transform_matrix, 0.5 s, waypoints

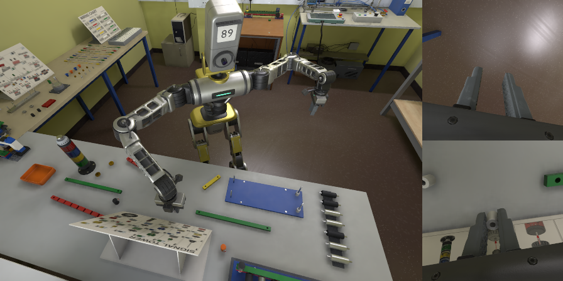R 488 -352 837, 0 0 -100, 43 90 0, 15. L 201 499 927, 0 0 -100, -90 43 0, 29. Base. Camera 874 -273 1665, -65 17 -74, 29 96 -4
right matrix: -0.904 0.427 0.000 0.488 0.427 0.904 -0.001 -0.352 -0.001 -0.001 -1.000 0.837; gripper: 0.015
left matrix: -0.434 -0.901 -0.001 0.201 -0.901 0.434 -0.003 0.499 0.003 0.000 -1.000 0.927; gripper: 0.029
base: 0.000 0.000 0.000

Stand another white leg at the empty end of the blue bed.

right matrix: -0.904 0.427 0.000 0.448 0.427 0.904 -0.003 -0.179 -0.001 -0.003 -1.000 0.870; gripper: 0.000
left matrix: -0.434 -0.901 -0.001 0.201 -0.901 0.434 -0.003 0.499 0.003 -0.001 -1.000 0.927
